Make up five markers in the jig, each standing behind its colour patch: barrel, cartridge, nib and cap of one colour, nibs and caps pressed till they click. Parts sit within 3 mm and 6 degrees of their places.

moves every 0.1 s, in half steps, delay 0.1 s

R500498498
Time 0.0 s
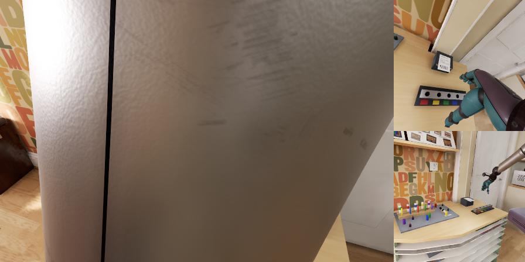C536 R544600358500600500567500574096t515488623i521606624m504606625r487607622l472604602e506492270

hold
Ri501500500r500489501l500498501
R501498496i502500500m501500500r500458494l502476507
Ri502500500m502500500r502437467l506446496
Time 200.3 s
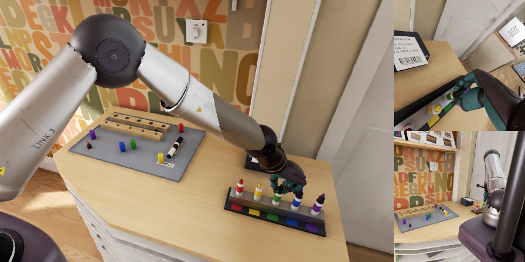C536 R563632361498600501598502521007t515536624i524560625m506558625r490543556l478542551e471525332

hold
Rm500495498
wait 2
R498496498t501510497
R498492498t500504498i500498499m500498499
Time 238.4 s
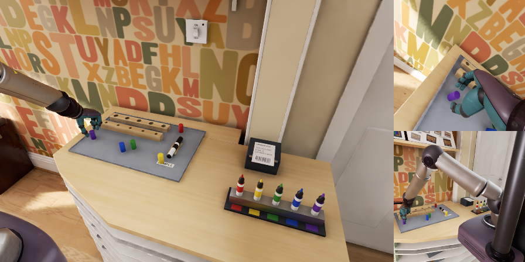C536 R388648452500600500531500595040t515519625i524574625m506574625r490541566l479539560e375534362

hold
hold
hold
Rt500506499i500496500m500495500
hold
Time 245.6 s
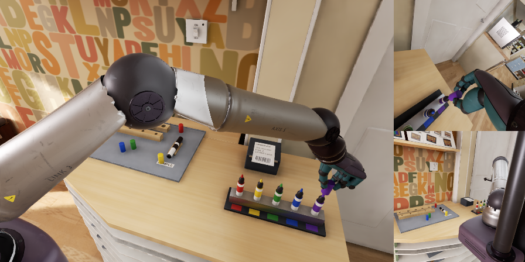C536 R590617352501600501599499514012t514532624i524559625m505558625r490543556l478542550e484534319

R496500501501502496500
R494502501499500492500
R494504501499500492500
R496506499
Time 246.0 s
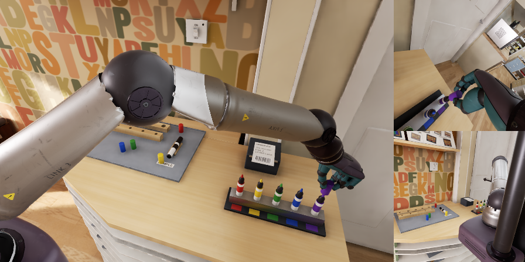C536 R590617353503600500599497514012t514532624i524559625m505558625r490543556l478542550e483533320

R498508500
R498512498
R498512498
R496512498
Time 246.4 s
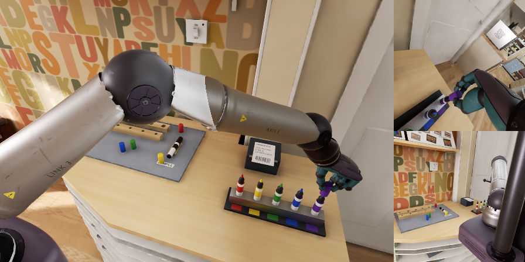C536 R590620353504600500599496514012t514532624i524559625m505558625r490543556l478542550e483534321

R496510499
R496510499
R498510500
R498512498
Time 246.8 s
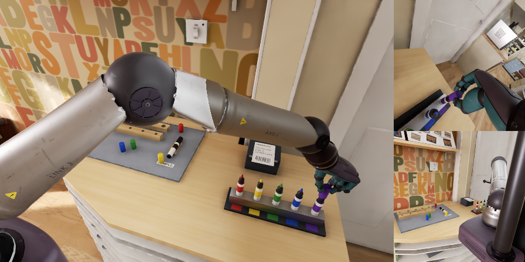C536 R589622353505600500599495514012t514532624i524559625m505558625r490543556l478542550e483534321

R498510498
R498510498
R498510498
R498510500
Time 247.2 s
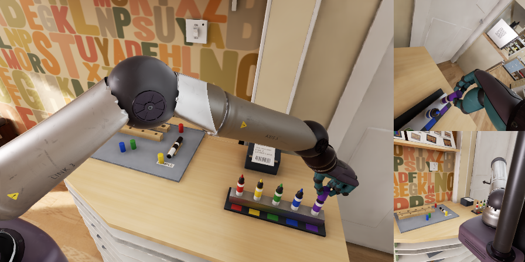C536 R590624353504600500599496514012t514532624i524559625m505558625r490543556l478542550e484536322

R498510500
R496510499
R496512498
R496512498t504524491i497485494m500489495
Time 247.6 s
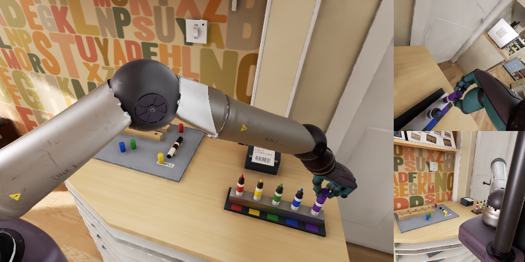C536 R590626353505600500599495514012t514532624i524559625m505558625r490543556l478542550e484537322

R498512498
R496514499
R496518499
R498498500500500500500
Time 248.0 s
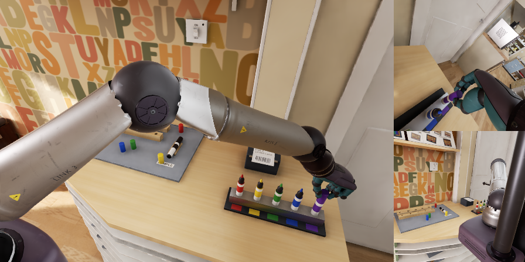C536 R590627353505600500599495514011t514532624i523559625m505558625r490543556l478542550e484538322

R498496498
hold
hold
hold
hold
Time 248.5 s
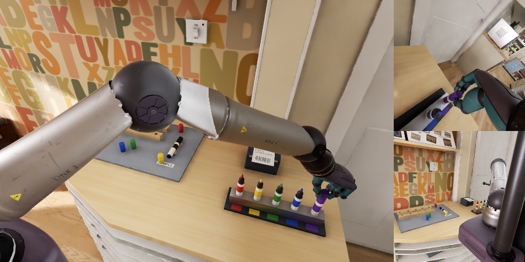C536 R590627353505600500599495514012t514532624i523559625m505558625r490543556l478542550e484537322

R496496498t503521493i498487495m500490496
R496490498500500502500t501510497i499494498m500496498
R496474499t500499500i500501500m500501500
R494456501t500498500i500503500m500503500
R477438507500496498500t500496500i500504500m500504500
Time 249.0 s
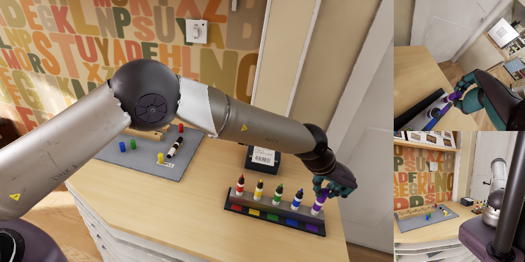C536 R590625353504600500599496514015t514530624i524560625m505560625r490543556l478542550e484537322

R455432518500492500500t501488500i500513500m500514500r500499502l500500502
R423446533500486500500i500513500m500514500r500498506l500499503
R399472546500480502500t501493500i500509500m501509500r500498504l501498506
R382496553500478502500t500499500r500497504l500499503
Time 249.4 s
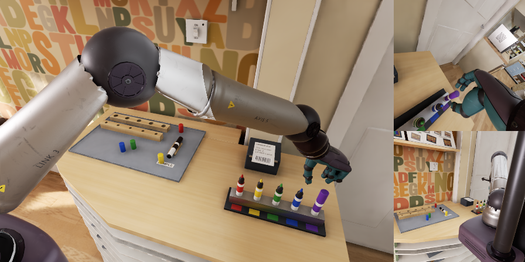C536 R581615357504600501598496520038t515520624i524573625m505573625r490542559l478541553e478527321

R380508553498476502500r500498504l501498503
R378514553498476500500l501499503
R378516553500476500500
R378518555500478502500r500500502
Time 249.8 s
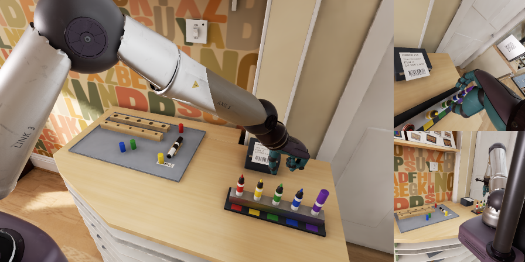C536 R560616367504600500594496534039t515520624i524574625m506574625r490539564l479539558e468516324

R378518553500478502500l500500501
R380518553500478502500r500501501l500500501
R378518553500476502500r500501501
R380516555500476502500
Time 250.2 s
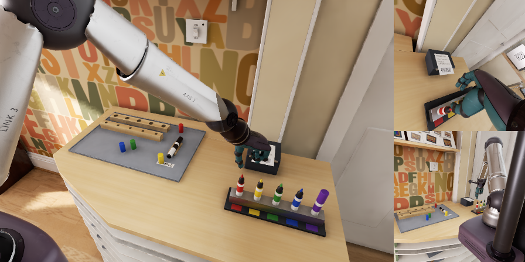C536 R538620377504600501588497547039t515520624i524574625m506574625r490540565l479539559e459510327

R378516555500476502500
R380518553500476502500
R380518553500476502500
R380518553500478502500
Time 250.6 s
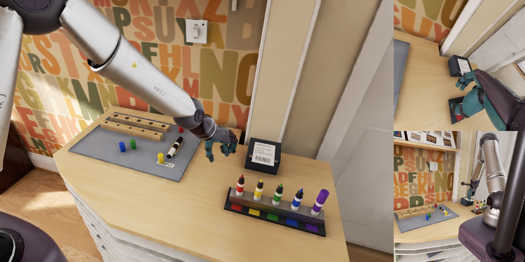C536 R514623389503600501579498561039t515520624i524574625m506574625r490540566l479539559e447506333

R380518553500478502500
R380518553500478502500
R380518553500476500500
R380518553500476500500
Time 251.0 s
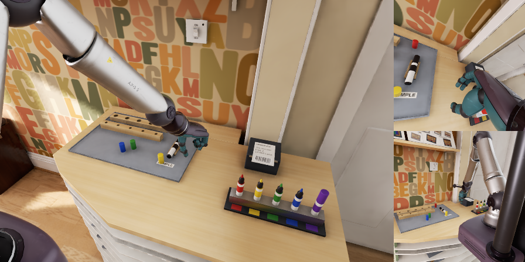C536 R493627399502600501570498571039t515520624i524574625m506574625r490540566l479539559e437505339

R380518553500476502500
R380518553500476502500
R381518551500476502500
R380518553500478502500
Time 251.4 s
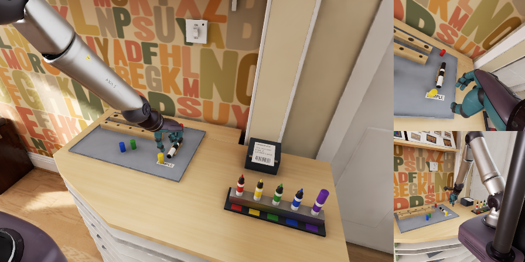C536 R474630408501600501560499580039t515520624i524574625m506574625r490540566l479539559e429506344

R380518553500478502500
R382516553500478500500
R381516551500476500500
R381518551500476502500
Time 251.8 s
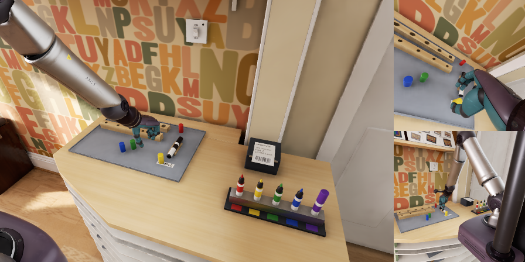C536 R453633419501600500548499588039t515520624i524574625m506574625r490540566l479539559e418508349

R384518552500478502500
R395520547500480502500
R412520539502482500500
R438524526502488500500
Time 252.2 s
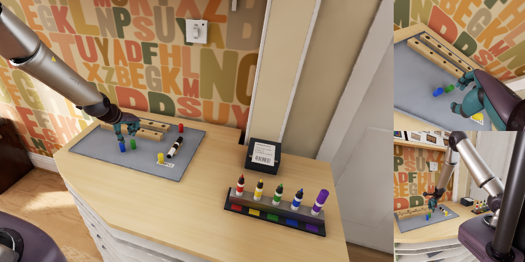C536 R433637428500600500536500593039t515520624i524574625m506574625r490540566l479539559e408512354

R460524517502492500500
R481522508500496502500
R492516503
hold
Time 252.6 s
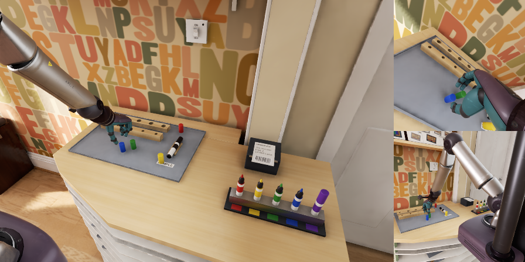C536 R425641432500600500531500595039t515520624i524574625m506574625r490540566l479539559e404516357

hold
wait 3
R502498496
R504500497
hold
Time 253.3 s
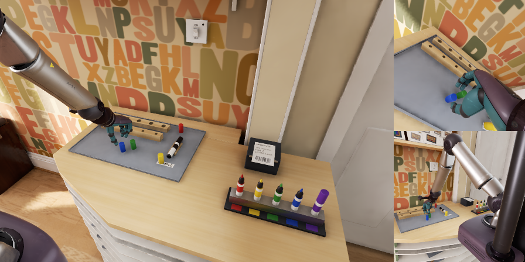C536 R425642432499600500531500595039t515520624i524574625m506574625r490540566l479539559e404517358

hold
R502498498
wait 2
R500510498
R501522496
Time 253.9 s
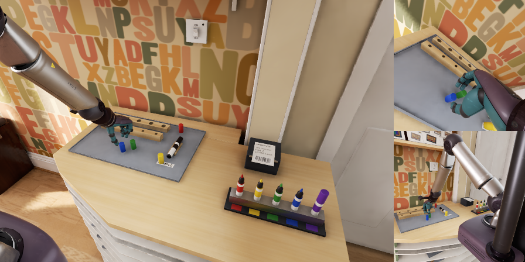C536 R426643432499600500531500595039t515520624i524574625m506574625r490540566l479539559e405517358

R501532496
R500534498
R500528498
R502518498
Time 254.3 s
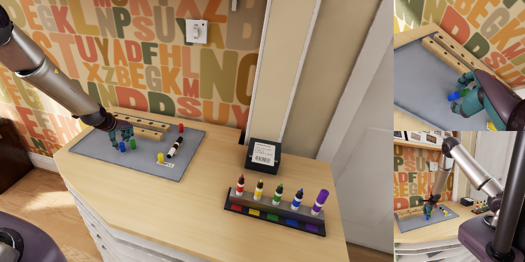C536 R426648431499600500531500595039t515520624i524574625m506574625r490540566l479539559e404520361

R502508498
hold
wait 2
Rt500505500i500495500m500495500
hold
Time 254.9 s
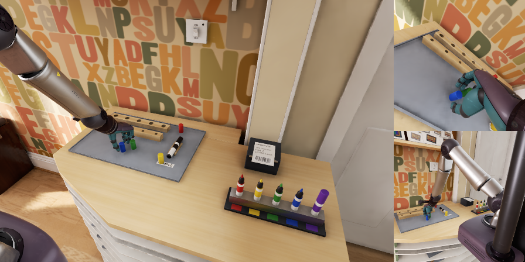C536 R426650431499600500531500595039t515520624i524574625m506574625r490540566l479539559e404522362

Rt500505500i500495500m500495500
Rt500504500i500495500m500495500
Rt500504500i500495500m500495500
Rt500504500i500495500m500495500
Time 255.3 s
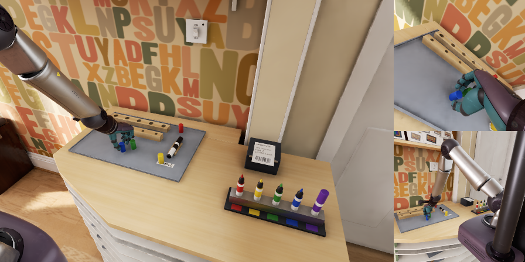C536 R426650431499600500531500595027t515525624i524568625m506568625r490540566l479539559e404522362

Rt500504500i500495500m500495500
Rt500504500i500495500m500495500
Rt500504500i500494500m500495500
Rt500499500i500494500m500494500
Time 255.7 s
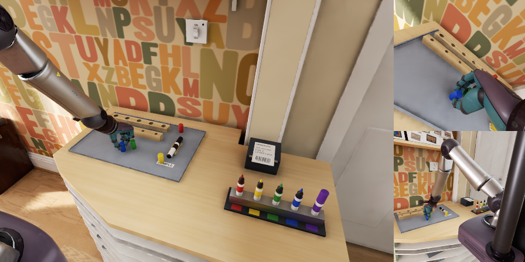C536 R426650431499600500531500595016t515530625i524561626m506561626r490540566l479539559e404522362

Rt500505499i499497499m500497499
Rt501516495i499495497m500494496r500500498l500501498
Rt503527491i498492496m499492495r500500497l501500497
Rt503527490i498489496m499490495l501500497
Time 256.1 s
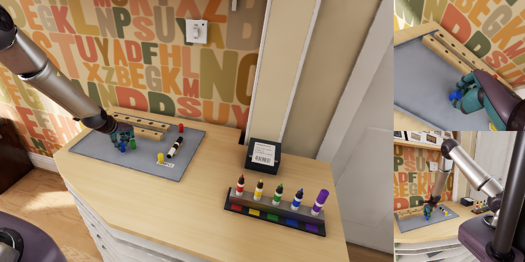C536 R426650431499600500531500595014t515530625i524559625m506559625r490540565l479539559e404522362

R500498498i498487496m499488495r500500497l501500498
R500490498i498487495m500488494r500500497l500500498
R500478498l500500498
R504458497i497487495r500500497l500500498
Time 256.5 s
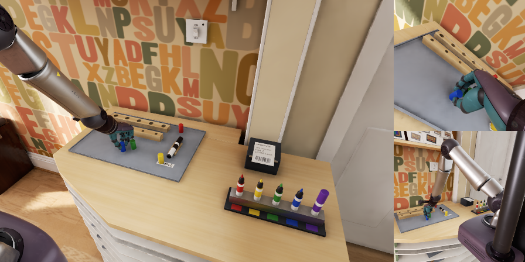C536 R426650431499600500531500595011t515533624i525560626m506559625r490540562l479539555e404522362

R511442493
R532432484500506500500r500501497l500501498
R558432471500510500500
R584442458500516500500
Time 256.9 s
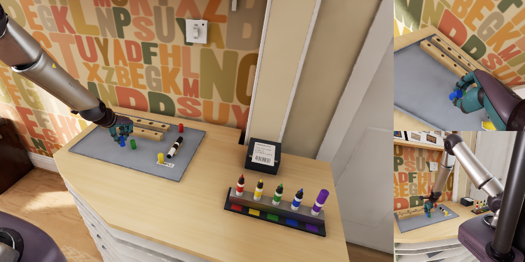C536 R429639430500600500533500594012t515533624i524559625m506559625r491540558l479540553e407513355

R603454449500518500500r499501499l500501499
R614466444500520500500
R618472443500522500500
R618474443500522500500r500501499l500501499
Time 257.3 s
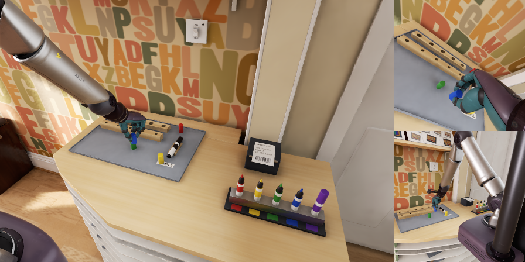C536 R447631421500600500543500590011t515533624i524559625m506559625r490541557l478541552e418507348

R616476442500522500500
R617476440500522500500
R619476441500522500500
R618476443500522500500
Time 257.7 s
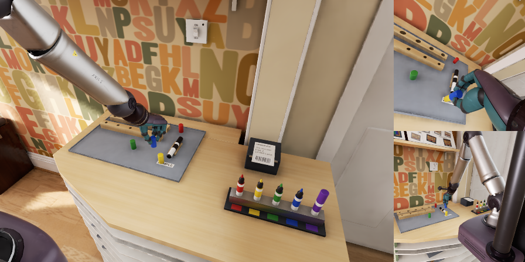C536 R465628412500600501554500584011t515533624i524559625m506559625r490542556l478542551e426505343

R618476443500522500500
R616476444500522500500
R616476442500522500500
R618476443500522500500
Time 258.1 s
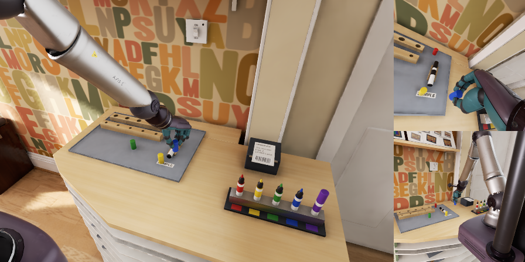C536 R486624402499600500565500576011t515533624i524559625m506559625r490542556l478542551e437503335

R618476443500520500500
R618476443500520498500
R616476442500522498500
R614476442500522500500
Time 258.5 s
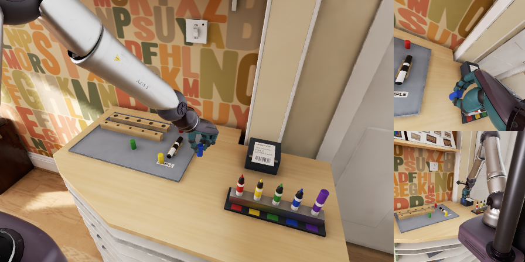C536 R507620391500600501574500567011t515533624i524559625m506559625r490542556l478542551e446503328

R616476442500522500500e553514464
R616476442500522500500
R616476442500522498500
R616476442500522498500
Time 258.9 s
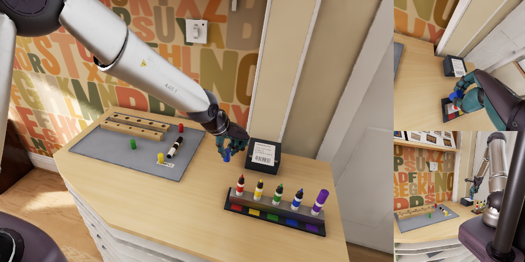C536 R528615381500600501583500556011t515533624i524559625m506559625r490542556l478542551e455505322

R616476442500522498500
R616476442500522500500
R614478444500522500500
R614480444500522500500
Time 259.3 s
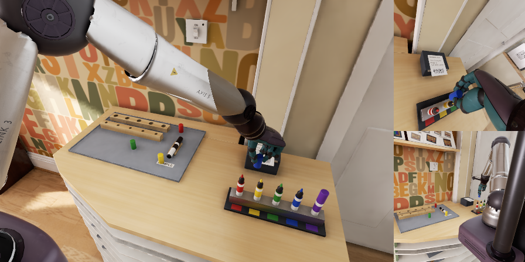C536 R552611369500600501590500543011t515533624i524559625m506559625r490542556l478542551e466511317

R612488444500520498500
R601502448500518498500
R582518458500516498500
R552530472
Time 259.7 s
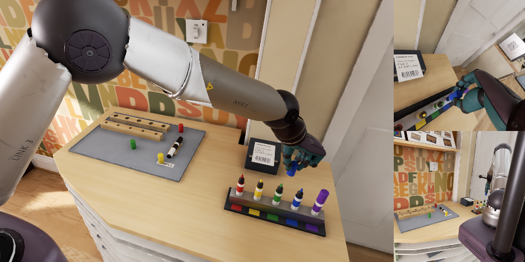C536 R570610361500600501595500532011t515533624i524559625m506559625r490542556l478542551e473517316

R528534485500506498500
R511528491
R502520496
hold
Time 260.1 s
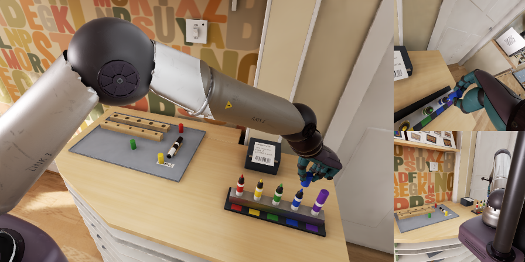C536 R577616357500600501596500528011t515533624i524559625m506559625r490542556l478542551e478524317

hold
hold
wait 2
R494498499
hold
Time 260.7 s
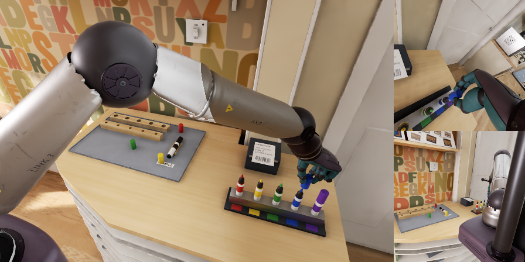C536 R577617357500600501596499528011t515533624i524559625m506559625r490542556l478542551e478524317

hold
hold
R496498499
R494500499498500498500
R490502499497500496500
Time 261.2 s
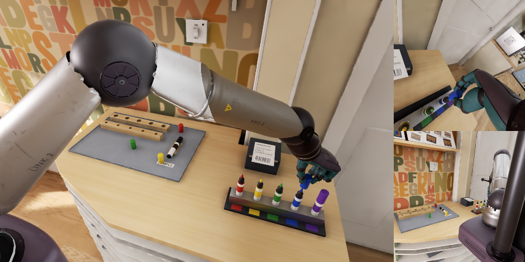C536 R577617357500600501596499528011t515533624i524559625m506559625r490542556l478542551e478524317

R492504499497500496500
R494506499497500496500
R496510498
R498512500
